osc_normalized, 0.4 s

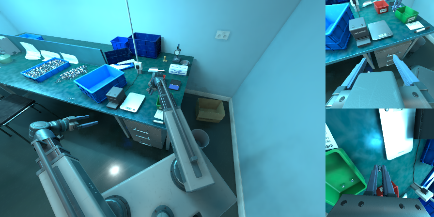R 708 -266 107, 37 16 -91, 82 40 40, 11. L 593 203 172, 39 -66 -64, -86 -51 0, 80. Camera 29 -35 780, 55 -29 -78, -46 -89 0

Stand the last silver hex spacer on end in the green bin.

[-0.214, -0.320, -0.001, -0.407, -0.055, 0.203, 0.80, 0.000, 0.000, 0.000, 0.000, 0.000, 0.000, -1.00]
